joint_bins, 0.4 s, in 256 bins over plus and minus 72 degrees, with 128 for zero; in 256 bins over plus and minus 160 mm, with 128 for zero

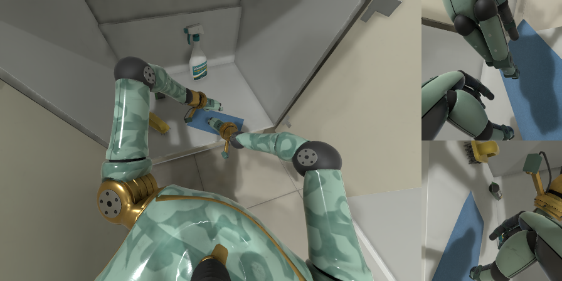R joints 105 -19 42 78 4 23 -83, 439 170 61, 56 12 -82, 12 96 23, 31, tips 13 9 104, 13 70 105, 5 37 63. L joints 124 24 2 91 -89 22 0, 505 225 64, 44 20 -88, -47 88 -4, 32, tips 12 -9 105, 13 -70 105, 5 -37 62. Torso joints 22. Camera 111 32 576, 42 22 -88, 47 -89 0

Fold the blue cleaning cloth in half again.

121 120 131 111 159 114 68 100 128 128 128 128 128 128 128 128 128 113 115 118 95 90 160 163 100 128 128 128 128 128 128 128 128 128 128
